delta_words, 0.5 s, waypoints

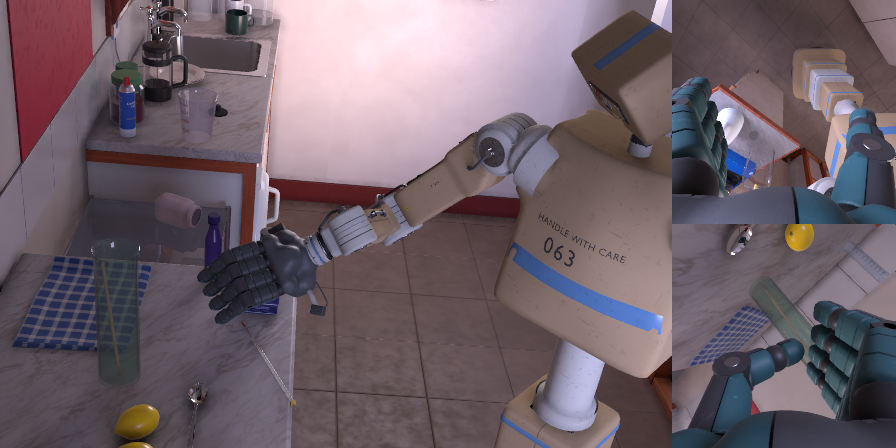R -109 947 1346, -82 56 -11, -32 -61 -72, 9, tips 0 9 166, 43 44 184, 14 44 184, -14 44 184, -43 44 184. L 632 619 915, 0 100 0, -72 0 70, 156, tips 0 97 180, 43 -93 183, 14 -93 183, -14 -93 183, -43 -93 183. Camera 1166, 5 50 87, 100 -10 0

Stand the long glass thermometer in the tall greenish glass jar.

R right 139 down 142 away 3 tipnear 16 cw 10 tipright 26 open 1t500500500i500500500m500500500r500500500l500500500 L right 0
